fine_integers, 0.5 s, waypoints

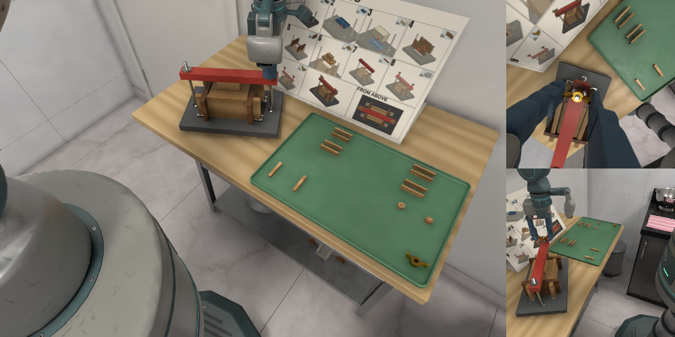R 613 -45 967, 0 0 -100, -96 -30 0, 42. Camera 47 -293 1412, 53 29 -80, 43 -90 -5
61349,-4488,96714,-25280,18623,58,4167

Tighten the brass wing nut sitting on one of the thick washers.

61254,-3805,96679,-22179,22248,51,3581
